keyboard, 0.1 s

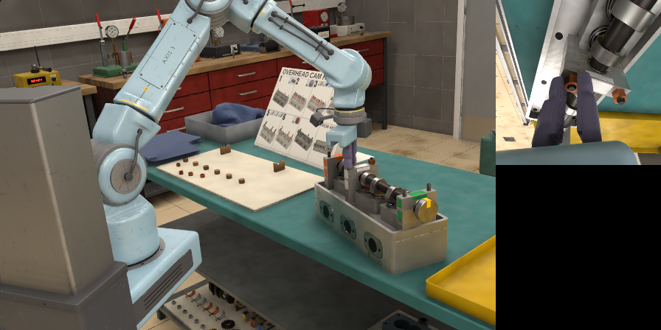R 194 370 1075, 1 100 0, 56 -1 83, 12. Base. Camera 535, -3 32 95, 100 9 0

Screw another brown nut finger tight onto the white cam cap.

> s1 e6 x12
